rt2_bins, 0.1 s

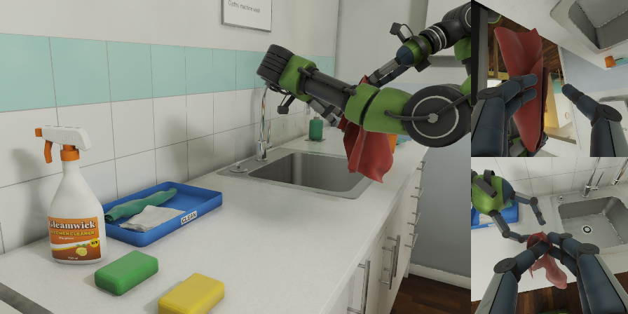R 569 -79 342, 78 -9 -62, -9 -100 3, 0, tips 0 -8 146, 12 5 148, -12 4 147. L 657 -47 264, -49 -64 -59, 66 -71 22, 35, tips 0 27 146, 12 -25 146, -12 -26 147. Base. Camera 331 908 381, 53 -81 -24, -84 -55 1

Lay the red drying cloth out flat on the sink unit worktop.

0 128 128 128 128 128 128 255 128 128 128 128 128 128 128 128 128 128 128 128 128 128 128 183 128 128 128 128 128 128 128 128 128 128 128 128
